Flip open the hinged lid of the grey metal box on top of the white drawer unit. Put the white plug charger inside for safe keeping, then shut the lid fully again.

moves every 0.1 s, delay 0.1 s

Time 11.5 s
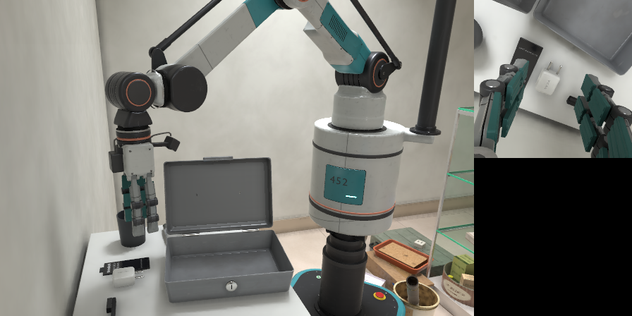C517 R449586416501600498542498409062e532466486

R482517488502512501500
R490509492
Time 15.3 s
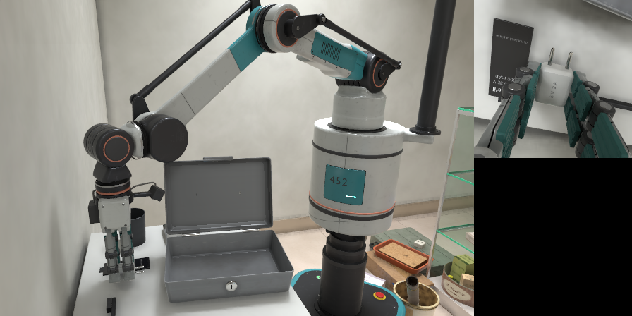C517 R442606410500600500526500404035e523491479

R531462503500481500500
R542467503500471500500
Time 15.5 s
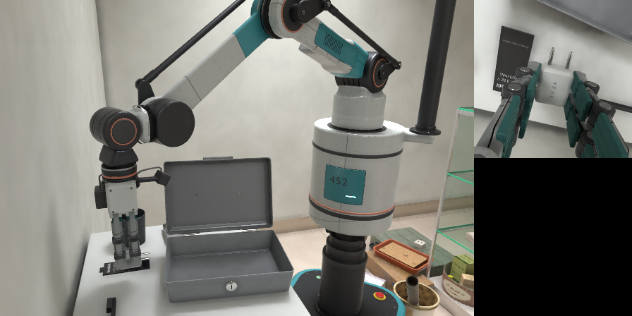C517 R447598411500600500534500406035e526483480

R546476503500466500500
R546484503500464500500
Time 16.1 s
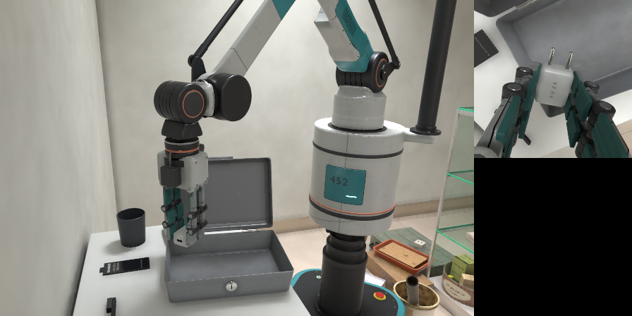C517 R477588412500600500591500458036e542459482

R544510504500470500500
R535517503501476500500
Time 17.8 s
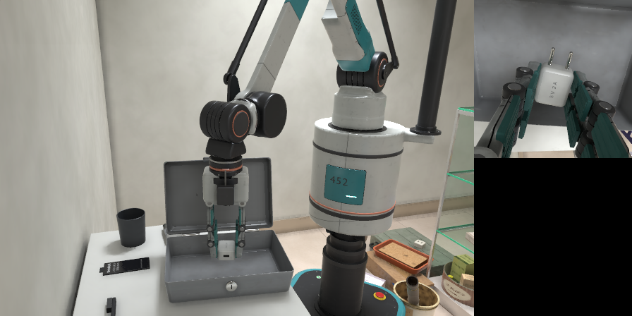C517 R495597414500600500600500500035e548457478

R500514500
R500519500
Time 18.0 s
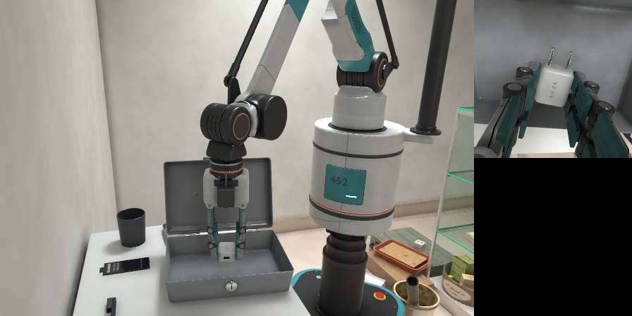C517 R495599414500600500600500500035e547458478

R501519501
R501516501
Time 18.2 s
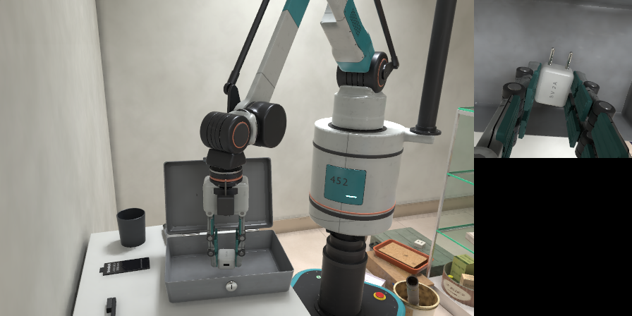C517 R495603414500600500600500500035e546461476

R501510501
R500506501499500500518
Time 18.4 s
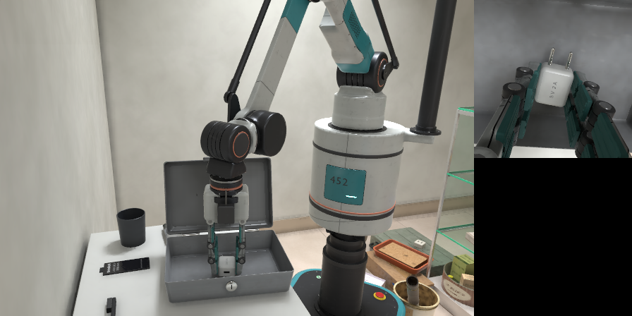C517 R495607414500600500600500500035e545464475

R500502501
hold
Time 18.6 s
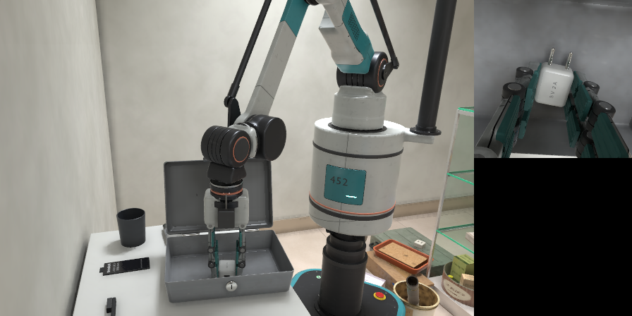C517 R495609414500600500600500500036e544465474

hold
hold
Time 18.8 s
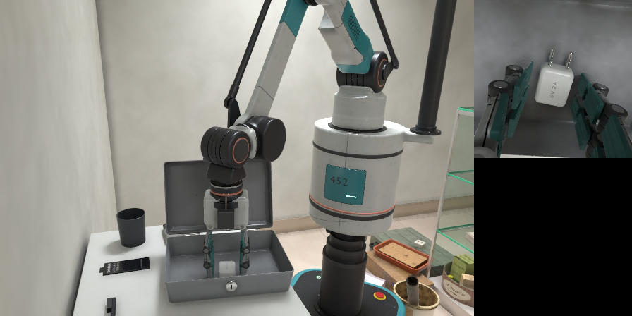C517 R495610414500600500600500500054e544465474

hold
R500493501
R500484501
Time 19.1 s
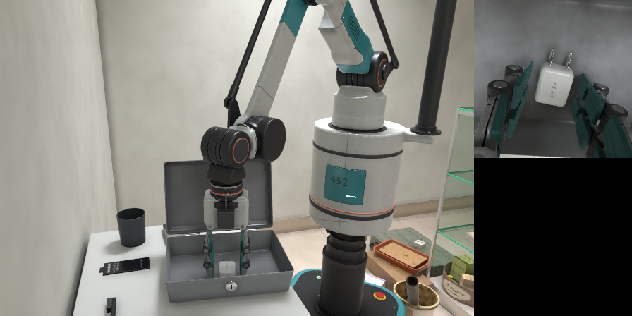C517 R495610414500600500600500500054e544465474

R500472504
R500462508499499500531
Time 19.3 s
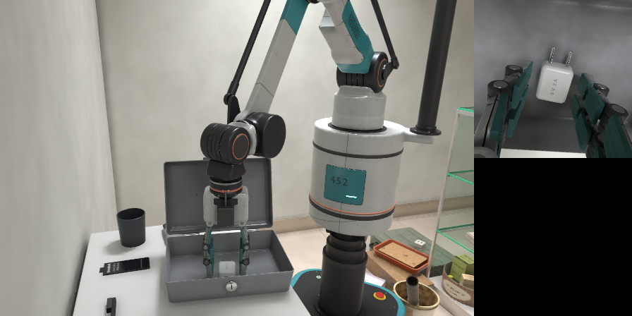C517 R495607414500600500600500500054e545463475

R499452514496498500500
R498447519494497500500
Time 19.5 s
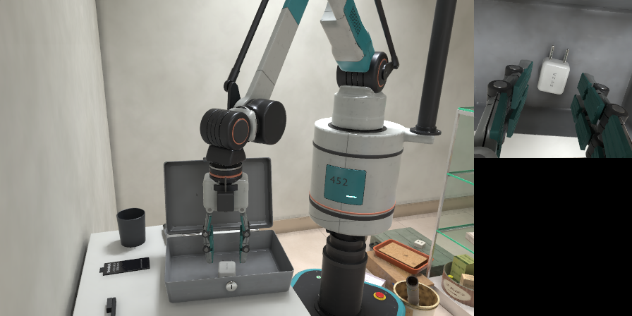C517 R495599415500600499600500501054e547457479

R497446523493496499500
R497448525492496499500
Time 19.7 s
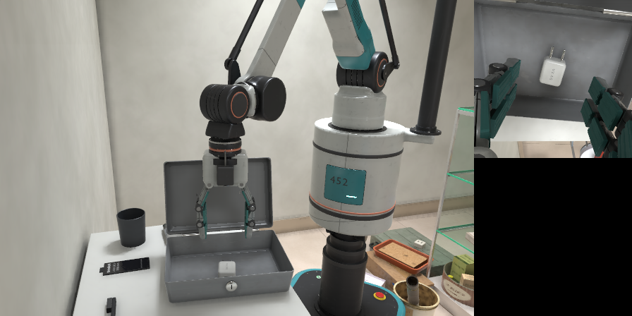C517 R494587419500600495600500503083e550448486

R495449527492496499500
R495449529492496500500
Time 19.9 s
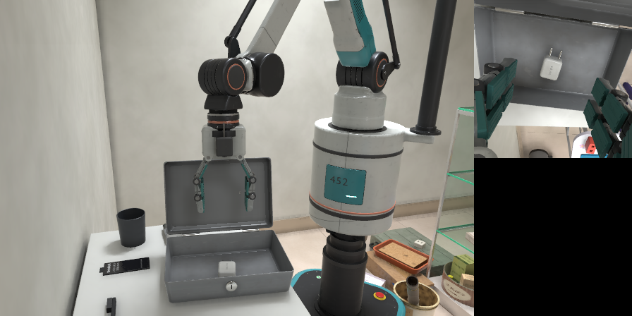C517 R494576424502599489600499506085e554440495

R494452532492496500500
R495456535493496500500
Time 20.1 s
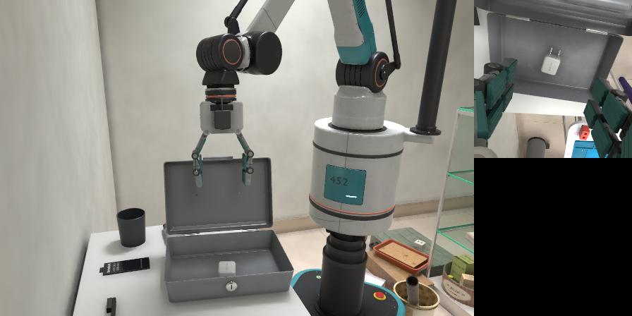C517 R493565431502599483600499509085e559433504

R495464534494497500500
R496473531496498500500
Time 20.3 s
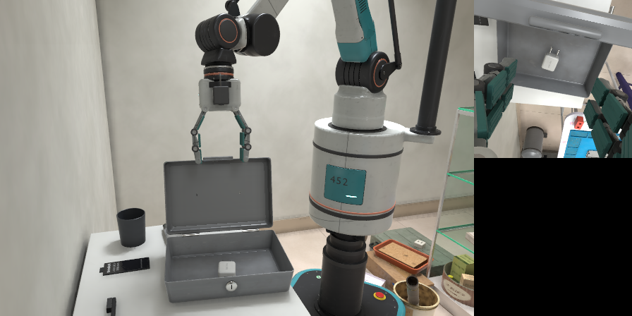C517 R491555438503598478599500512085e564427513

R497486522498499500500
R498496513
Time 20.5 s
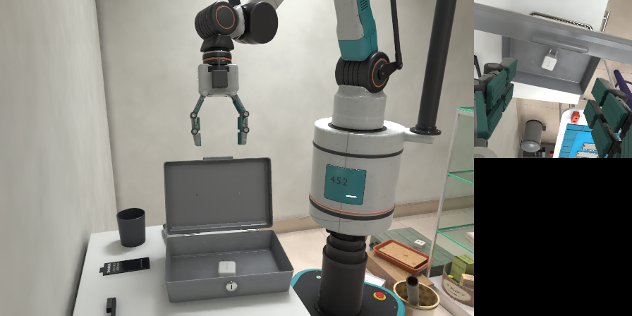C517 R491549445504597475599500514085e567424519

R499500506
hold
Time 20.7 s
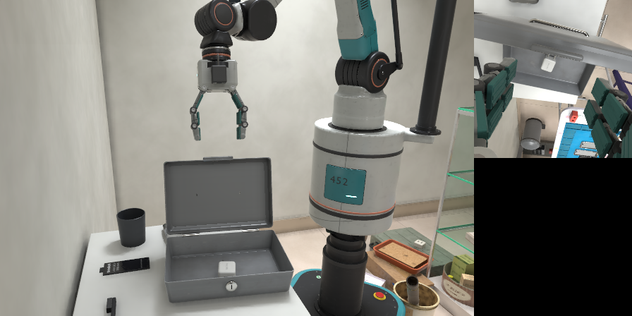C517 R490548448504597474599500514085e568424520

hold
R501499501
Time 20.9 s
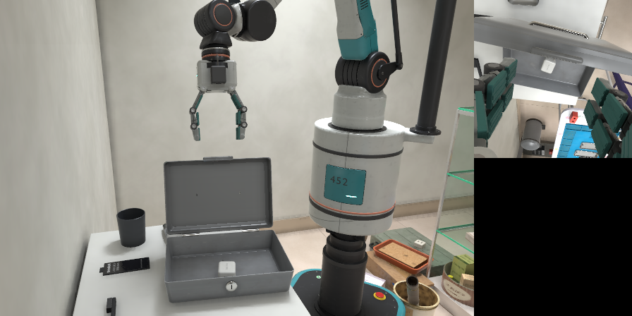C517 R490548448504597474599500514085e568424520

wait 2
R501504501
R501510500
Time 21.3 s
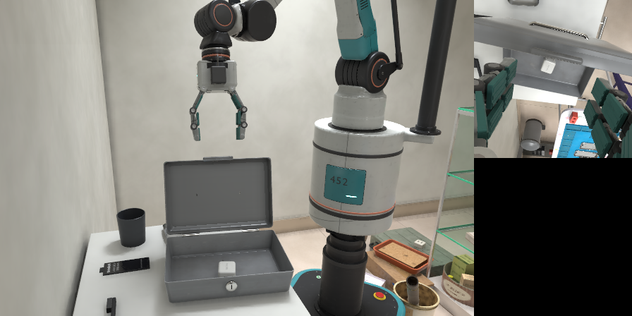C517 R490548448504597474599500514085e568424520

R500516498500499500500
R501519497
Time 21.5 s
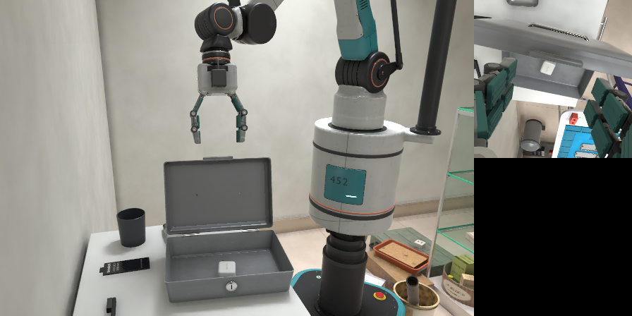C517 R490551448504597474599500514085e567424519

R501515498
R501509499
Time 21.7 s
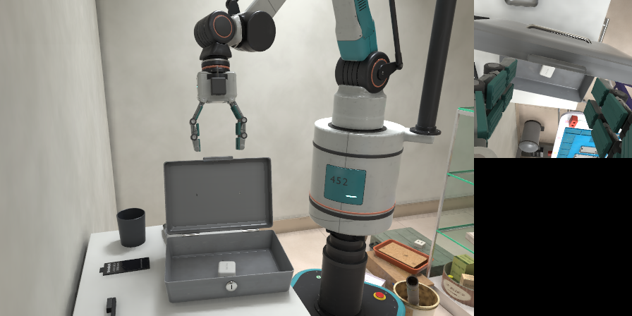C517 R490555448504597474599500515085e564426517

hold
R501500500
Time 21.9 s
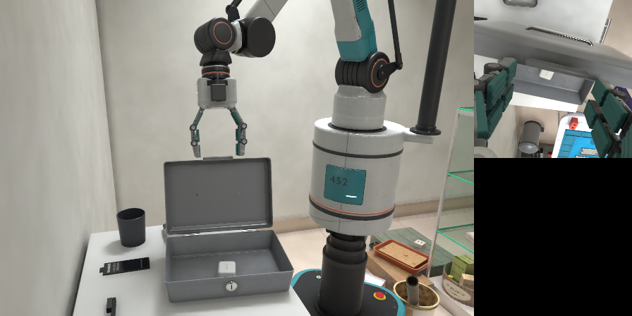C517 R490558447504597474599500515085e562427516

R501499501500500500472
hold
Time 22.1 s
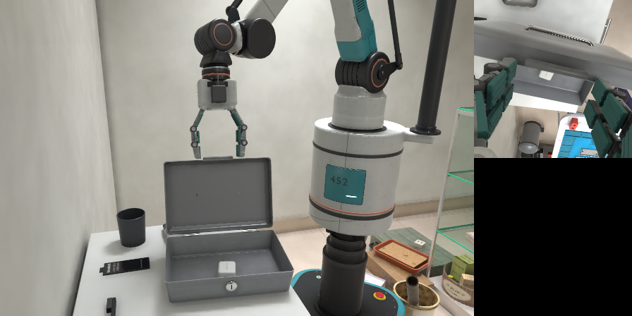C517 R490558447504597475599500515085e562427516

hold
hold
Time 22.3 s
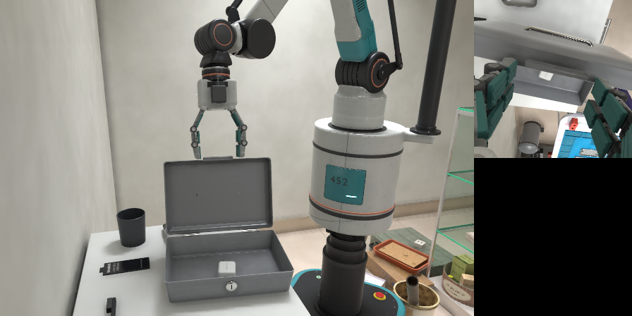C517 R490558447504597475599500515079e562427516

hold
hold
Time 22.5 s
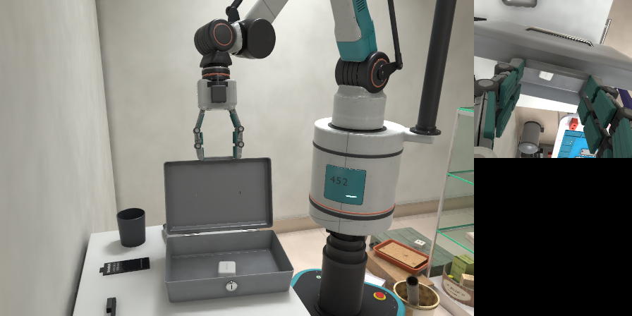C517 R490558447504597475599500515070e562427516

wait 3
R501498500
R502498500
hold
hold
R502497495501500500500
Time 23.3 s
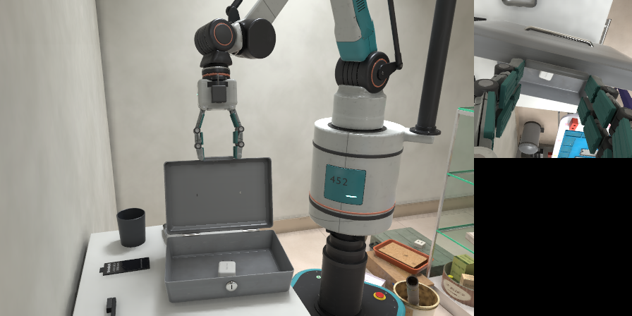C517 R490558447504597475599500515070e562427516

R503496487503500501500
R505495475505500501500
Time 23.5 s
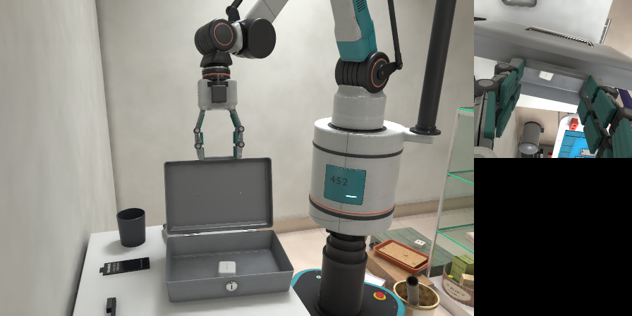C517 R490558446504597475599500515070e562427516

R507495465507500501500
R508499457510500502500
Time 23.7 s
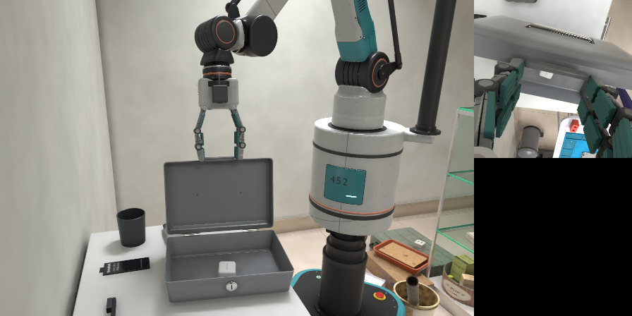C517 R491557441503598479599500515070e563428513

R509504452511499502500
R509510451511499502500
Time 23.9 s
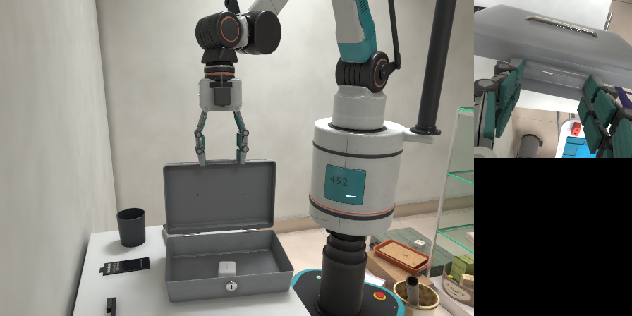C517 R492557432502599487599500514070e562430507

R509515453511499502500
R509521456511500502500
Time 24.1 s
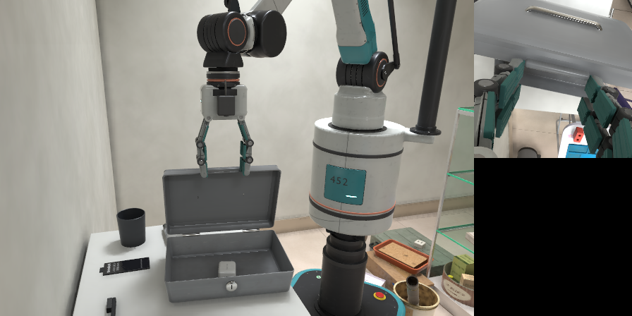C517 R494559421501600497599500515070e560435498

R508526458511500502500
R507531463511500502500
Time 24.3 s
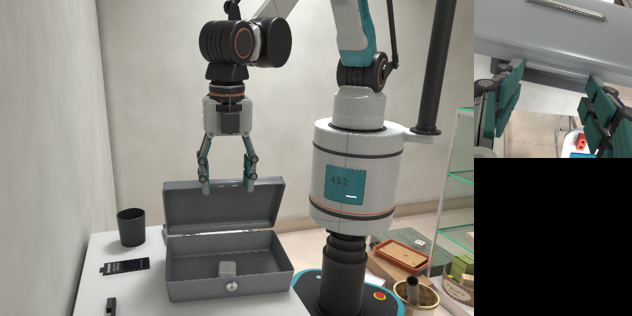C517 R496564411499600506599500515070e558442488

R506535467510500501500
R506539472510500501500
